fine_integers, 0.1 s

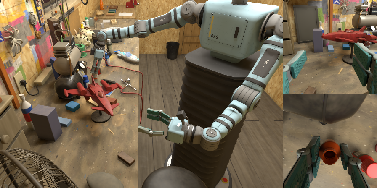R 341 -690 71, 28 -16 -95, -48 -87 0, 33. L 550 -29 172, 37 -93 -1, -93 -37 1, 80. Camera 976 360 687, -59 -58 -56, -70 71 1
34080,-68992,7118,29234,-7547,4807,3310,55001,-2853,17239,14951,-9992,14734,8006

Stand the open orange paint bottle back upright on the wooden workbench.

34133,-68952,7013,29246,-7548,4823,2352,54997,-2826,17242,14948,-9990,14736,8006
